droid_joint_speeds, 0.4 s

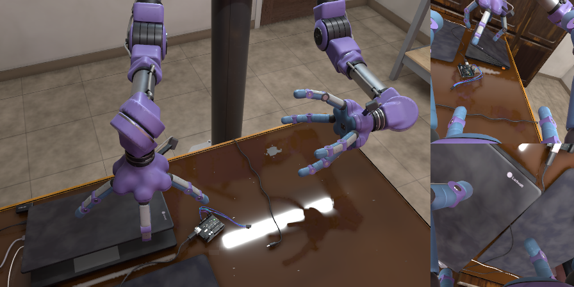R joints 49 10 54 45 -124 37, 746 -387 135, 6 -9 -99, 100 0 6, 114, tips 0 -67 179, 146 0 157, 0 66 179, -145 0 158. L joints 30 4 64 -127 111 -144, 659 30 226, 2 -100 -7, -38 -7 92, 195, tips 0 110 179, 110 0 179, 0 -109 179, -110 0 179. Camera 1271 -327 904, -67 14 -73, 20 98 1

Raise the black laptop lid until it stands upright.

[0.18, -0.04, -0.49, -0.16, 0.16, -0.21, 0.41, 0.000, 0.000, 0.000, 0.000, 0.000, 0.000, 0.000, 0.000, 0.000, 0.000, 0.000, 0.000, 0.00, 0.00, 0.00, 0.00, 0.00, 0.00, 0.00, 0.000, 0.000, 0.000, 0.000, 0.000, 0.000, 0.000, 0.000, 0.000, 0.000, 0.000, 0.000]
